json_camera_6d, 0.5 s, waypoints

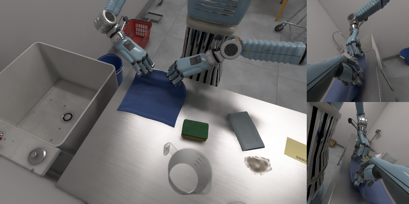R -42 -154 805, 7 44 90, 76 56 -33, 0, tips 15 81 123, 24 96 126, 7 98 127, -11 94 123, -28 97 106. L 111 -109 775, 3 43 90, 100 -7 0, 0, tips 14 -79 126, 27 -92 127, 7 -96 127, -11 -90 122, -27 -93 106. Camera 1011, -2 -53 -85
{"right": {"position": [-0.042, -0.154, 0.805], "rotation": [0.646, -0.704, 0.295, 0.760, 0.558, -0.333], "gripper": 0.000, "thumb": [0.015, 0.081, 0.123], "index": [0.024, 0.096, 0.126], "middle": [0.007, 0.098, 0.127], "ring": [-0.011, 0.094, 0.123], "little": [-0.028, 0.097, 0.106]}, "left": {"position": [0.111, -0.109, 0.775], "rotation": [-0.063, -0.898, 0.436, 0.998, -0.069, 0.001], "gripper": 0.000, "thumb": [0.014, -0.079, 0.126], "index": [0.027, -0.092, 0.127], "middle": [0.007, -0.096, 0.127], "ring": [-0.011, -0.090, 0.122], "little": [-0.027, -0.093, 0.106]}}

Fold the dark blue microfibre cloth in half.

{"right": {"position": [-0.055, -0.133, 0.767], "rotation": [0.813, -0.576, 0.082, 0.569, 0.757, -0.322], "gripper": 0.000, "thumb": [0.018, 0.095, 0.118], "index": [0.023, 0.086, 0.123], "middle": [0.006, 0.094, 0.125], "ring": [-0.011, 0.094, 0.122], "little": [-0.028, 0.097, 0.106]}, "left": {"position": [0.097, -0.090, 0.737], "rotation": [-0.332, -0.893, 0.305, 0.941, -0.336, 0.039], "gripper": 0.000, "thumb": [0.018, -0.102, 0.116], "index": [0.022, -0.080, 0.123], "middle": [0.006, -0.086, 0.125], "ring": [-0.011, -0.091, 0.122], "little": [-0.027, -0.092, 0.106]}}
